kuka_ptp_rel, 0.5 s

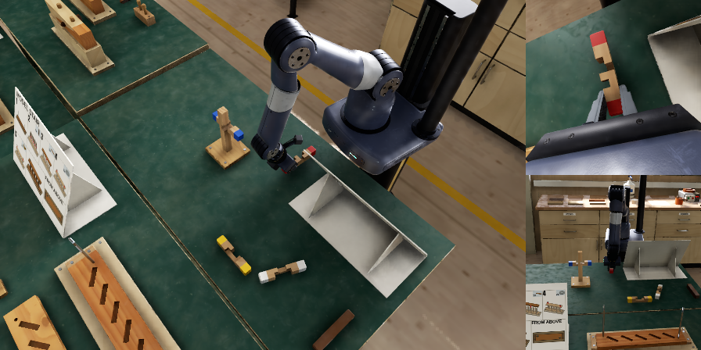R joints 7 61 103 -9 45 -5, 313 -57 819, -49 -5 -87, -9 100 0, 25. Torso joints 589. Base. Camera 811 547 1902, -30 -47 -83, -84 54 0

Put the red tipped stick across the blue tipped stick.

PTP_REL {A1 0.92, A2 -1.50, A3 0.44, A4 0.37, A5 1.11, A6 -0.23}
GRIP(1.2)
